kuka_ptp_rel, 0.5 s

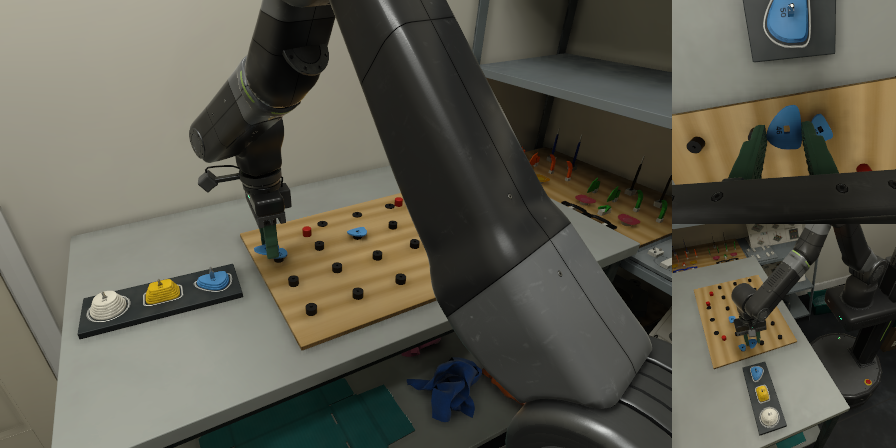R joints -19 50 73 0 57 -69, 622 128 79, 0 -1 -100, 100 -2 0, 34. Torso joints 447. Base. Camera -32 250 519, 80 -31 -52, -37 -93 -2

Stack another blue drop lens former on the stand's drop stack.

PTP_REL {A1 -7.63, A2 4.91, A3 -8.55, A4 0.00, A5 3.64, A6 7.62}
GRIP(28.9)
